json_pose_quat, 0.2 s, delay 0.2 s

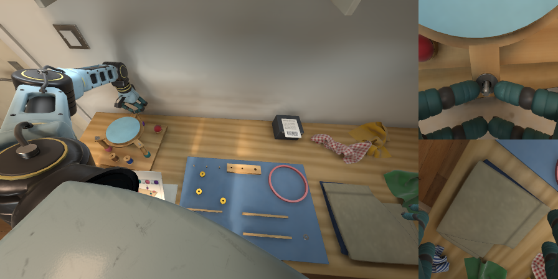R 378 -439 282, 0 0 -100, 50 87 0, 112, tips 19 -66 131, 19 66 131, -19 66 131, -19 -66 131. L 425 619 117, 0 0 -100, -26 97 0, 10, tips 19 12 109, 19 -15 109, -19 -8 108, -19 8 108. Base. Head 29 57. Camera 114 34 712, 47 26 -84, 48 -88 0
{"right": {"position": [0.378, -0.439, 0.282], "rotation": [0.001, 0.257, 0.966, 0.002], "gripper": 0.112, "thumb": [0.019, -0.066, 0.131], "index": [0.019, 0.066, 0.131], "middle": [-0.019, 0.066, 0.131], "ring": [-0.019, -0.066, 0.131]}, "left": {"position": [0.425, 0.619, 0.117], "rotation": [0.002, -0.130, 0.991, 0.001], "gripper": 0.010, "thumb": [0.019, 0.012, 0.109], "index": [0.019, -0.015, 0.109], "middle": [-0.019, -0.008, 0.108], "ring": [-0.019, 0.008, 0.108]}, "base": [0.000, 0.000, 0.000], "head": [0.500, 1.000]}

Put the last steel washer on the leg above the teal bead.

{"right": {"rotation": [0.002, 0.257, 0.966, 0.003]}, "left": {"gripper": 0.026, "thumb": [0.019, 0.021, 0.109], "index": [0.019, -0.021, 0.109], "middle": [-0.019, -0.021, 0.109], "ring": [-0.019, 0.021, 0.109]}, "head": [0.499, 0.998]}
